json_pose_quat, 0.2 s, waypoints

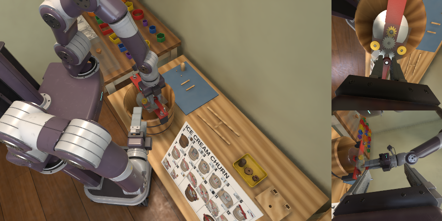R 329 -36 392, -6 100 0, 0 0 100, 94. L 349 120 284, 0 0 -100, 79 62 0, 23. Base. Camera 504 -405 1078, -11 50 -86, 99 9 -8
{"right": {"position": [0.329, -0.036, 0.392], "rotation": [0.021, 0.023, -0.706, -0.708], "gripper": 0.094}, "left": {"position": [0.349, 0.120, 0.284], "rotation": [0.000, 0.438, 0.899, 0.001], "gripper": 0.023}, "base": [0.000, 0.000, 0.000]}

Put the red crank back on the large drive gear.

{"right": {"position": [0.330, -0.036, 0.392], "rotation": [0.022, 0.022, -0.706, -0.708]}, "left": {"position": [0.350, 0.120, 0.282], "gripper": 0.000}}
